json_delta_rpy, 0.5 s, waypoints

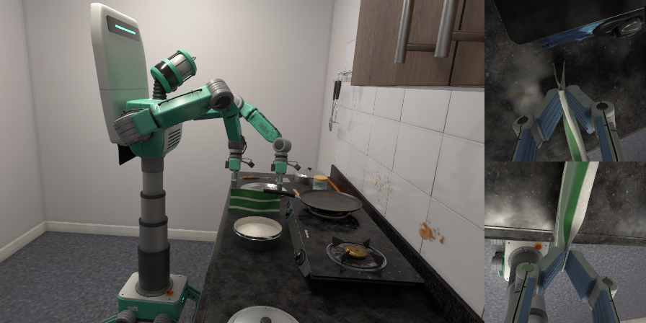R 402 6 125, 0 -26 -97, 0 -97 26, 4. L 623 4 125, 0 -26 -97, -1 -97 26, 4. Base. Camera 535 -1476 612, -6 97 -23, 100 8 5

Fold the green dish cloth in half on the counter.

{"right": {"position": {"x": 0.9, "y": 54.8, "z": -49.1}, "rotation": {"roll": 0.1, "pitch": 0.0, "yaw": 0.1}, "grip": 0.00}, "left": {"position": {"x": 1.0, "y": 55.4, "z": -48.9}, "rotation": {"roll": -0.2, "pitch": 0.0, "yaw": 0.0}, "grip": 0.00}, "base": {"forward": -0.1, "left": 0.0, "turn_left": 0.0}}
